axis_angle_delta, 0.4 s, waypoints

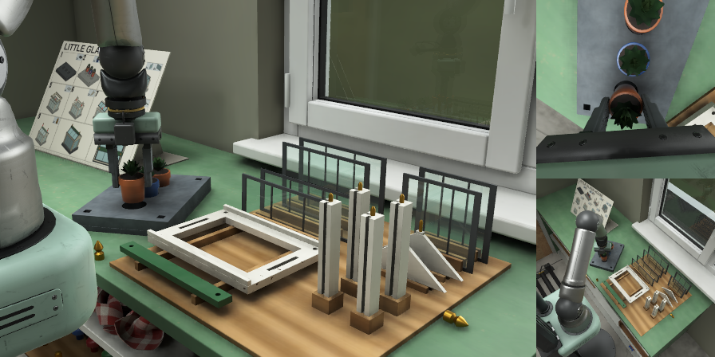R 422 334 858, 0 0 -100, 76 -65 0, 46. Camera -117 -582 1209, 66 68 -32, 72 -69 0

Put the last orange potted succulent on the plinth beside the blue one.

position: 0.0 0.0 -1.1; gripper: 3.7
